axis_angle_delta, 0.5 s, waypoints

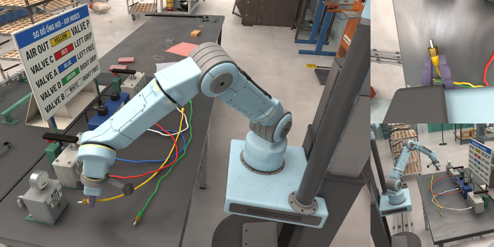R 549 377 88, 25 8 -96, 31 -95 0, 13. Base. Camera 199 798 692, 16 -80 -58, -98 -20 0

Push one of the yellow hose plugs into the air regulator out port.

position: 4.7 0.7 -2.9; rotation: 0.00 -0.02 -1.00 17.5; gripper: 0.0
base: 0.0 0.0 0.0
